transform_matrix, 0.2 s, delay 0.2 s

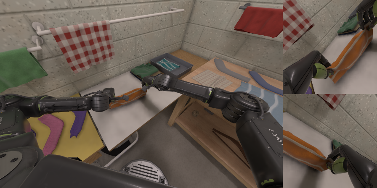R 580 93 98, 17 19 -97, 74 63 25, 0, tips 17 44 122, 22 58 126, 5 58 125, -12 52 122, -27 54 109. L 433 269 100, 21 8 -97, -91 -36 -22, 0, tips 12 -38 126, 17 -52 126, 4 -50 126, -12 -47 122, -28 -49 109. Base. Head 12 48. Camera 100 19 575, 65 14 -74, 21 -98 0
right matrix: -0.653 0.737 0.172 0.580 0.756 0.626 0.190 0.093 0.032 0.254 -0.967 0.098; gripper: 0.000; thumb: 0.017 0.044 0.122; index: 0.022 0.058 0.126; middle: 0.005 0.058 0.125; ring: -0.012 0.052 0.122; little: -0.027 0.054 0.109
left matrix: 0.370 -0.906 0.207 0.433 -0.929 -0.361 0.084 0.269 -0.001 -0.223 -0.975 0.100; gripper: 0.000; thumb: 0.012 -0.038 0.126; index: 0.017 -0.052 0.126; middle: 0.004 -0.050 0.126; ring: -0.012 -0.047 0.122; little: -0.028 -0.049 0.109
base: 0.000 0.000 0.000
head: 0.210 0.837

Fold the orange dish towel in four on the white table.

right matrix: -0.673 0.721 0.167 0.554 0.739 0.645 0.193 0.073 0.031 0.253 -0.967 0.068; thumb: 0.018 0.060 0.115; index: 0.020 0.045 0.121; middle: 0.004 0.052 0.123; little: -0.027 0.055 0.109
left matrix: 0.369 -0.904 0.215 0.408 -0.929 -0.359 0.085 0.247 0.000 -0.231 -0.973 0.070; thumb: 0.018 -0.067 0.113; index: 0.020 -0.035 0.119; middle: 0.005 -0.041 0.121
